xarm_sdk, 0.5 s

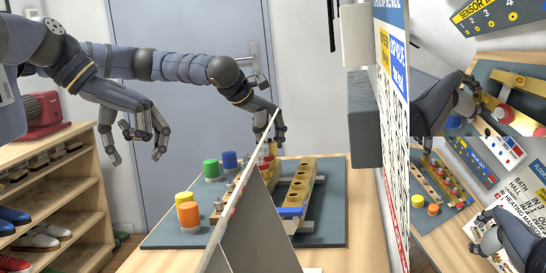R 458 -217 214, 1 0 -100, 98 20 1, 46, tips 15 16 124, 24 77 125, 6 77 125, -10 40 66, -21 39 59. L 662 219 98, 0 0 -100, -70 -71 0, 27, tips 16 -26 124, 23 -68 125, 6 -68 125, -10 -40 61, -21 -40 55. Base. Camera 688 -990 399, -15 97 -21, 98 12 -14
right.set_servo_cartesian([458.4, -217.2, 214.3, 179.7, -0.1, 101.6])
right.set_gripper_position(405)
right.move_thumb(14.6, 16.2, 124.2)
right.move_index(23.9, 76.8, 125.1)
right.move_middle(6.0, 77.1, 124.9)
right.move_ring(-9.7, 40.2, 65.8)
right.move_little(-21.4, 39.1, 59.5)
left.set_servo_cartesian([662.3, 219.2, 98.4, -179.8, 0.1, -44.5])
left.set_gripper_position(243)
left.move_thumb(15.8, -25.5, 123.8)
left.move_index(23.3, -67.9, 124.7)
left.move_middle(5.6, -68.0, 124.6)
left.move_ring(-10.0, -40.3, 60.9)
left.move_little(-20.8, -40.1, 54.8)
base.move(0.0, 0.0, 0.0)

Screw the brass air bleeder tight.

right.set_servo_cartesian([458.4, -216.6, 214.4, 179.7, 0.0, 101.6])
right.set_gripper_position(402)
right.move_thumb(14.2, 16.1, 124.3)
right.move_index(23.8, 76.4, 125.1)
right.move_middle(5.9, 76.4, 124.8)
right.move_little(-21.1, 39.2, 59.0)
left.set_servo_cartesian([661.0, 220.0, 97.1, -180.2, -0.1, -102.5])
left.set_gripper_position(112)
left.move_thumb(14.6, -35.5, 121.9)
left.move_index(23.1, -64.8, 124.1)
left.move_middle(6.5, -63.8, 123.6)
left.move_ring(-9.9, -41.3, 57.2)
left.move_little(-21.1, -40.4, 52.2)
